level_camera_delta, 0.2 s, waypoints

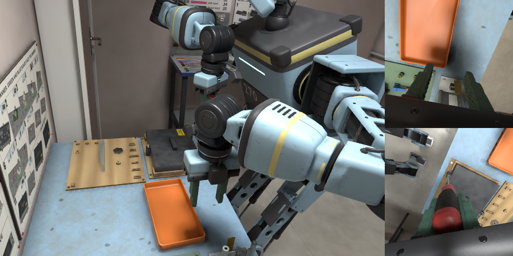R 75 357 755, -1 100 0, -59 0 -81, 29. L 72 440 478, 0 100 0, 96 0 28, 50. Base. Camera 1399, 4 48 88, 100 -9 0

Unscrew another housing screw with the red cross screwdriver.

R499504499501387502471 L499499501 B501499500
